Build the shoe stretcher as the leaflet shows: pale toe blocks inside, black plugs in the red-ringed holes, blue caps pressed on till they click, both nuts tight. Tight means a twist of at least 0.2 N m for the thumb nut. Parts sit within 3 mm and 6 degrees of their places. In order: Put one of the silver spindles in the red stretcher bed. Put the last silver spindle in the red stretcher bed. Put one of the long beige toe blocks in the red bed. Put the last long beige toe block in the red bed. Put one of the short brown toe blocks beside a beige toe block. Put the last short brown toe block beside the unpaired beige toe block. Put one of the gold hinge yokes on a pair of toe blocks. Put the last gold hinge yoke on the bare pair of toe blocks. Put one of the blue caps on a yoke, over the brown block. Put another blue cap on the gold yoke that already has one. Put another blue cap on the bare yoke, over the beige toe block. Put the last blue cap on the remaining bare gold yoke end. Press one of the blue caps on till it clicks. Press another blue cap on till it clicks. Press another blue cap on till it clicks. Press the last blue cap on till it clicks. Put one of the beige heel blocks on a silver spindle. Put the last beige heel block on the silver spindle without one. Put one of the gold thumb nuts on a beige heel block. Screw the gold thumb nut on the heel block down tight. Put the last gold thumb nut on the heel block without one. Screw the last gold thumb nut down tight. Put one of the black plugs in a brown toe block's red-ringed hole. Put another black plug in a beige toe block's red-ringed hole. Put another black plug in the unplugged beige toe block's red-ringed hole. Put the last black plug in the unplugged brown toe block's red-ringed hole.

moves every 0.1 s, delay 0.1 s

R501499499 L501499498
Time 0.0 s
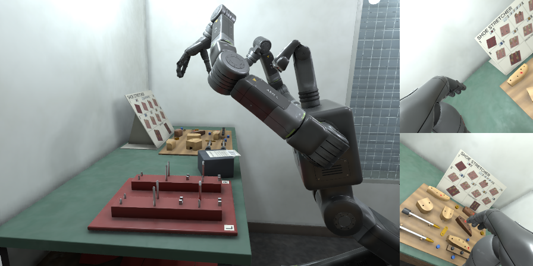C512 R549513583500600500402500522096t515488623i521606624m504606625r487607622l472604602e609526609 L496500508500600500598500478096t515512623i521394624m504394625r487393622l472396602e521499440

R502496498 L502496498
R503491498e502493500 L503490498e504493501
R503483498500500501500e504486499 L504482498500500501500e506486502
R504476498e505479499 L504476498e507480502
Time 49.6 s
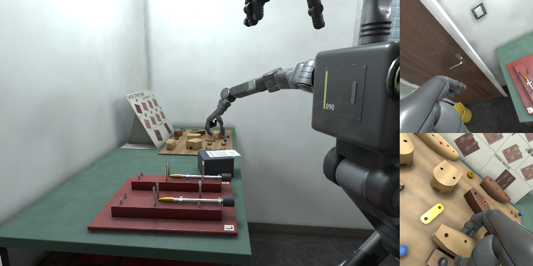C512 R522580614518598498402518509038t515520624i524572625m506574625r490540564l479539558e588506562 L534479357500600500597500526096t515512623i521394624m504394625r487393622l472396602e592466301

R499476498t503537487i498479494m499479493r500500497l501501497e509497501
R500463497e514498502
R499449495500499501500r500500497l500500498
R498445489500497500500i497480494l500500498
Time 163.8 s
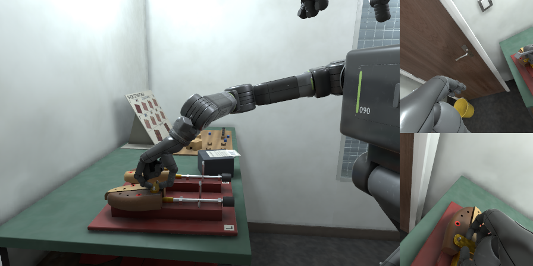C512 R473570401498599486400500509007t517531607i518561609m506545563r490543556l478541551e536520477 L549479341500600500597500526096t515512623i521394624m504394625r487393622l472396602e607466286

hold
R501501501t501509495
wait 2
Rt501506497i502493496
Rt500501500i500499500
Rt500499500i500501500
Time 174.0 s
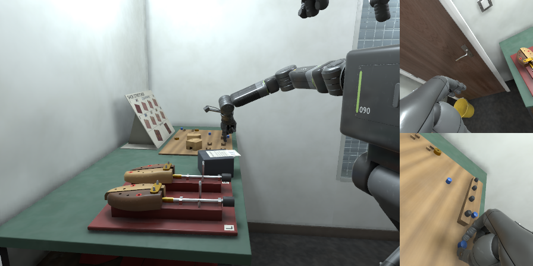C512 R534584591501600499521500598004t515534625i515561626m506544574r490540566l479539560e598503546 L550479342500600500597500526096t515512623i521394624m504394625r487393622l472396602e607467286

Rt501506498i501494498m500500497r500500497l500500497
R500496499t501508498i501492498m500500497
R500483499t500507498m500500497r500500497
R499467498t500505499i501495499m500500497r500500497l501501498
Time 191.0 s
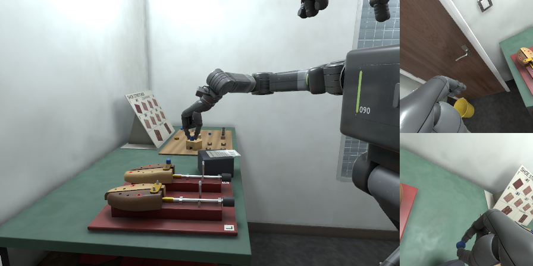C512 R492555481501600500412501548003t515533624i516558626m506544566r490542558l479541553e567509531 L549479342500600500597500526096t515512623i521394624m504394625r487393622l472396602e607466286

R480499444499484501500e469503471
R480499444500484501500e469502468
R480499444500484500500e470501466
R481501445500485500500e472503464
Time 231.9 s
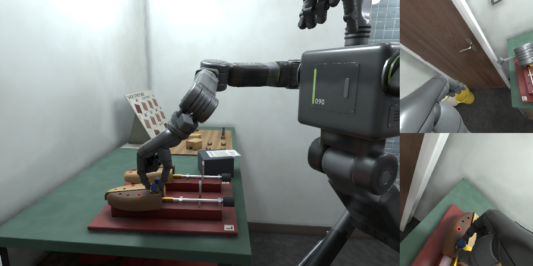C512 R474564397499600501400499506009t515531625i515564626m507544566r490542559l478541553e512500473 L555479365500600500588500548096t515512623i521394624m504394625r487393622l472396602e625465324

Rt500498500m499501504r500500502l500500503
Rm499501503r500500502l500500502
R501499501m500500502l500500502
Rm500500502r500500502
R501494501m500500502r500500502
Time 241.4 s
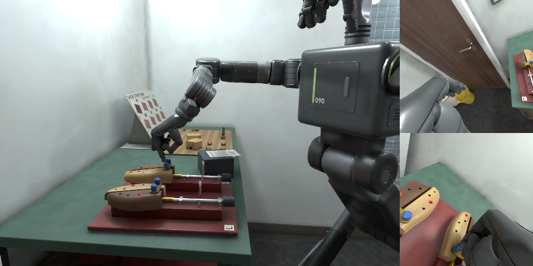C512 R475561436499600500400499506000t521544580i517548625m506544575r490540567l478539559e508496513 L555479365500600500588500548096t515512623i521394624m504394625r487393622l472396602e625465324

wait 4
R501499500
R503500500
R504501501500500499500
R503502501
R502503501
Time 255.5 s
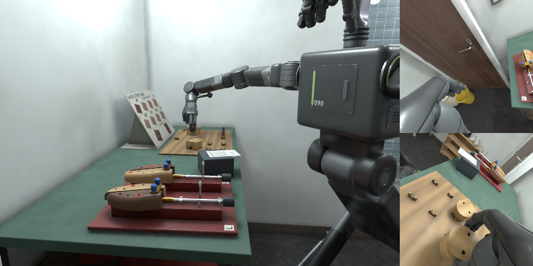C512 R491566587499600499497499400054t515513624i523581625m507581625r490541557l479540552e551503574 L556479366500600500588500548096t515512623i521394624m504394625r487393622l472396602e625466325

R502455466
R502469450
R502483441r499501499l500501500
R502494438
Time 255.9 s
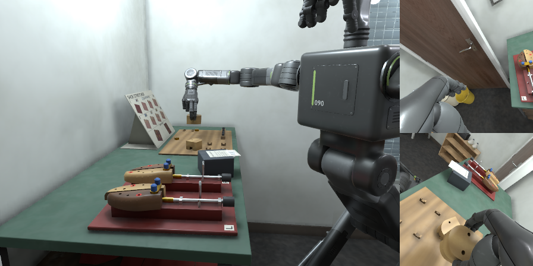C512 R492551573499600500497500400054t516513625i523581625m507581625r490542557l478541551e561503578 L556479366500600500588500548096t515512623i521394624m504394625r487393622l472396602e625466325

R503499436
R502500437
R502500437
R502500437499501499500
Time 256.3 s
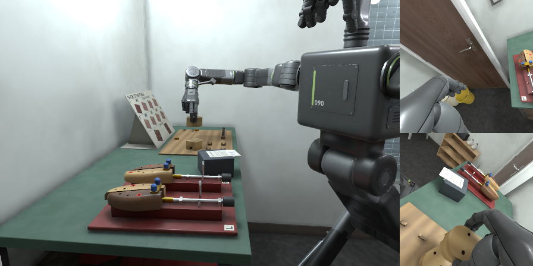C512 R493550549499600500497500400054t516513625i523581625m507581625r489542556l478542551e566504580 L556479366500600500588500548096t515512623i521394624m504394625r487393622l472396602e625466325

R503501436
R503501436
R502501436
R502500436
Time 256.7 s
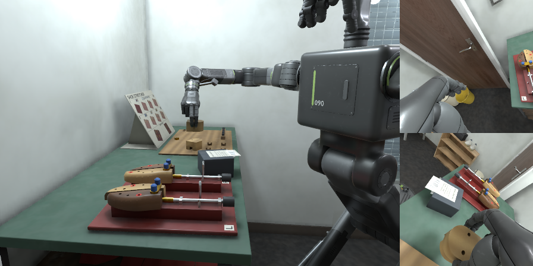C512 R495550524500600500496500400054t516513625i523581625m507581625r489542556l478542551e563503579 L556479366500600500588500548096t515512623i521394624m504394625r487393622l472396602e625466325

R502500436
R503500437
R503500436500501500500
R503500437
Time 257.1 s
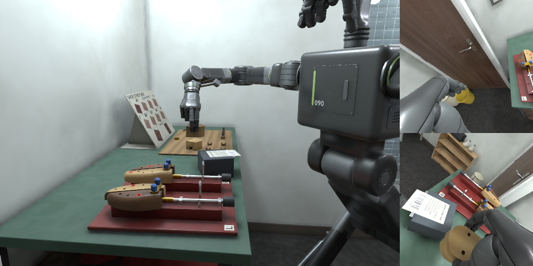C512 R496550500500600500496500400054t516513625i523581625m507581625r489542556l478542551e553501575 L556479366500600500588500548096t515512623i521394624m504394625r487393622l472396602e625466325

R503500437e462492477
R503500437e461489473
R503499438
R503500438
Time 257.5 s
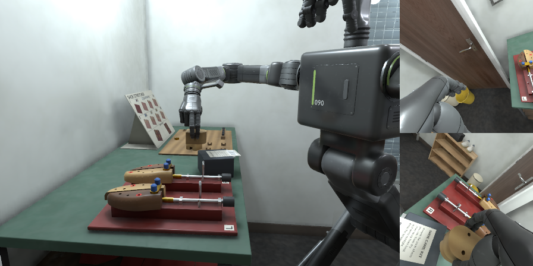C512 R497551475500600500495500400054t516513625i523581625m507581625r489542556l478542551e538498565 L555479365500600500588500548096t515512623i521394624m504394625r487393622l472396602e625466325

R503499438
R502500438e464490456
R502499438e467488453
R503499438
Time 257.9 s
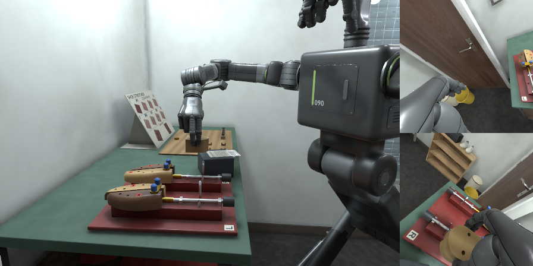C512 R498551451501600500495500400054t516513625i523581625m507581625r489542556l478542551e523495550 L555479365500600500588500548096t515512623i521394624m504394625r487393622l472396602e625466325

R503499438
R503499438499501501500
R503499438e481495444
R503500440e485496441
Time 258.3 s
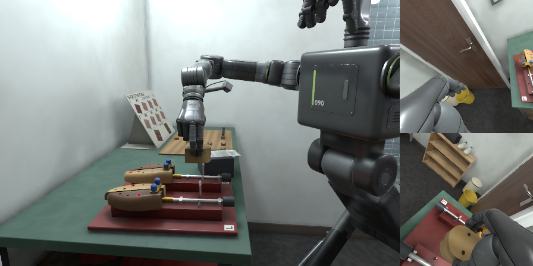C512 R499551426500600500495500400054t516513625i523581625m507581625r489542556l478542551e512492528 L555479365500600500588500548096t515512623i521394624m504394625r487393622l472396602e625466325

R502501440e489498440
R502504447e493502446
R502509461e497503461
R501510478e499504478
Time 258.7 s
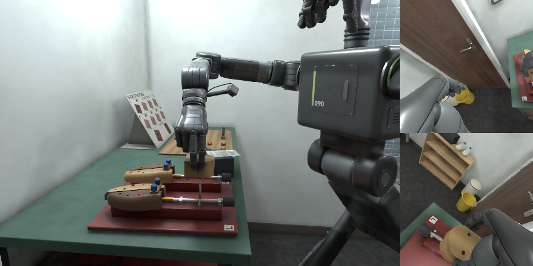C512 R501553403500600500495500400054t516513625i523581625m507581625r489542556l478542551e508491506 L555479365500600500588500548096t515512623i521394624m504394625r487393622l472396602e625466325

R500505492e500502491
R500501500500501500500e500502498
hold
hold
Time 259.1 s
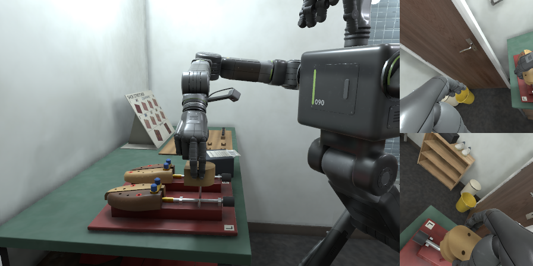C512 R501555399500600500494500400054t516513625i523581625m507581625r489542556l478542551e508492500 L555479365500600500588500548096t515512623i521394624m504394625r487393622l472396602e625465325

hold
hold
R501499502
R501498503
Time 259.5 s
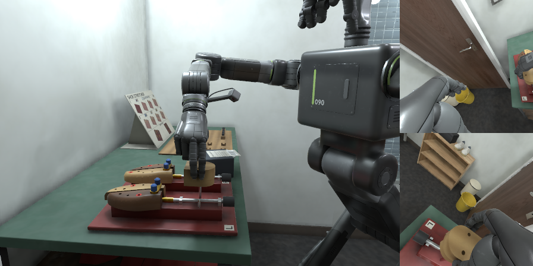C512 R501555399500600500494500400054t516513625i523581625m507581625r489542556l478542551e508492499 L555479365500600500588500548096t515512623i521394624m504394625r487393622l472396602e625466325

hold
hold
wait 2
R501500502499499499500
R501502503
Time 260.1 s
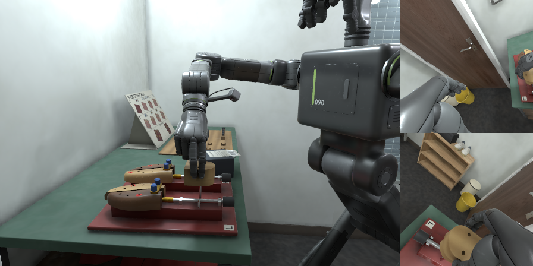C512 R501555399500600500494500400054t516513625i523581625m507581625r489542556l478542551e508492500 L555479365500600500588500548096t515512623i521394624m504394625r487393622l472396602e625465325

R500502503499499499500
R501502502
R501502501
R501502501
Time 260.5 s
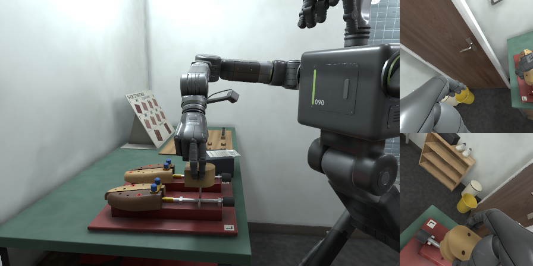C512 R501556400501600499495499400054t516513625i523581625m507581625r489542556l478542551e508494501 L555479365500600500588500548096t515512623i521394624m504394625r487393622l472396602e625465325

R500503501
R500504501
R501505501
R501504501
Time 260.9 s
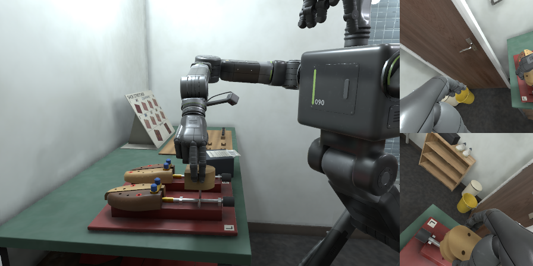C512 R501558400502600499495499400054t516513625i523581625m507581625r489542556l478542551e507495501 L555479365500600500588500548096t515512623i521394624m504394625r487393622l472396602e625465325

R501503501t501524496i500488499m499487498r500501500
R500501501
R500500500
R501499500
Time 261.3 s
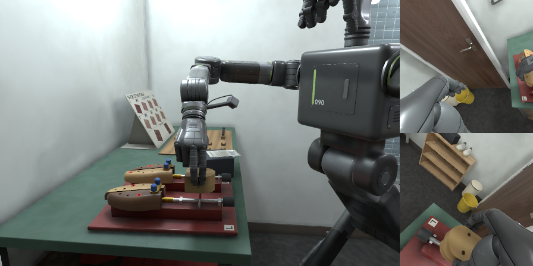C512 R501560400501600499495499400053t516512625i524581625m506581625r490543556l478542551e507496500 L555479365500600500588500548096t515512623i521394624m504394625r487393622l472396602e625465325

hold
R502499502
R502499503
R501499503
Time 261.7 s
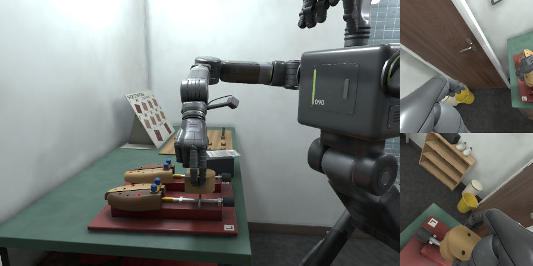C512 R501560399501600499495499400053t515512625i524581625m506581626r490543556l478542551e507496500 L555479365500600500588500548096t515512623i521394624m504394625r487393622l472396602e625465325

R500499503
R499499503
R499499502
R499500501
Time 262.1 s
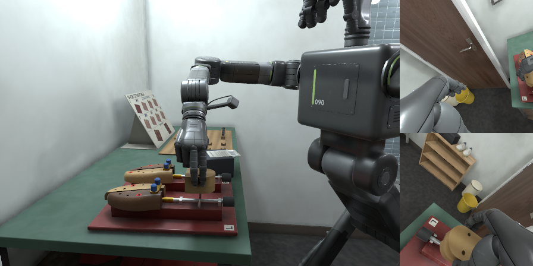C512 R501560400501600499496499400053t515513625i524581625m506581626r490543556l478542551e507496501 L555479365500600500588500548096t515512623i521394624m504394625r487393622l472396602e625465325

hold
R501501501
R502502501
R502504501
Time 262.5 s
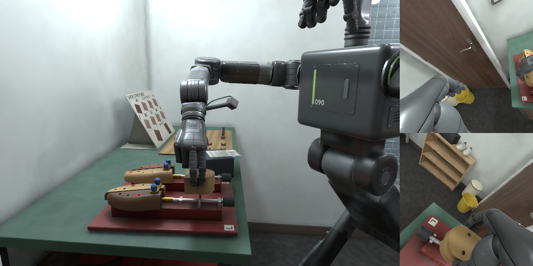C512 R500560400501600499495499400054t515513625i524581625m506581626r490543556l478542551e507496500 L555479365500600500588500548096t515512623i521394624m504394625r487393622l472396602e625465325

R501505501
R500505501
R500505501
R500504501
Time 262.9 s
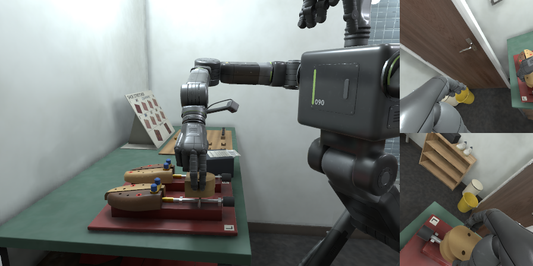C512 R501563400502600499495499400054t515512625i524581625m506581626r490543556l478542551e507498500 L555479365500600500588500548096t515512623i521394624m504394625r487393622l472396602e625465325

R501504501
R501503501
R501502501
R501502501
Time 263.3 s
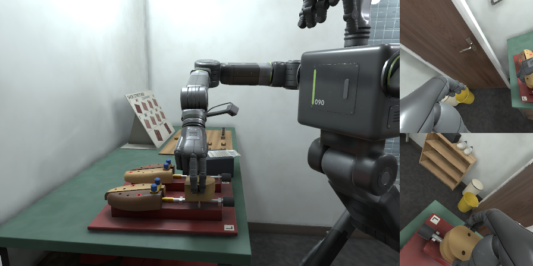C512 R501565400501600499495499400054t515512625i524581625m506581626r490543556l478542551e507499500 L555479365500600500588500548096t515512623i521394624m504394625r487393622l472396602e625465325

R501503501
R500504501
R500504501e500499499
R501504501
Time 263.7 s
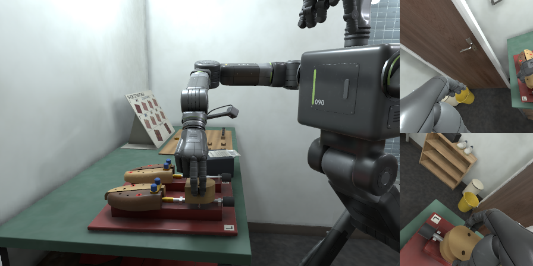C512 R501566400501600499495499400054t515512625i524581625m506581626r490543556l478542551e507500500 L555479365500600500588500548096t515512623i521394624m504394625r487393622l472396602e625465325

R501504501
R501505501
R500505502
R501503501
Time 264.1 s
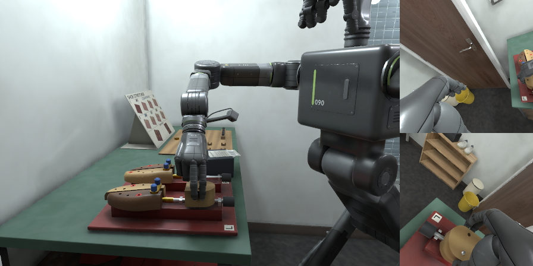C512 R501569400501600499495499400054t515512625i524581625m506581626r490543556l478542551e507500499 L555479365500600500588500548096t515512623i521394624m504394625r487393622l472396602e625466325

R500502501
R501501501t503524496
hold
hold
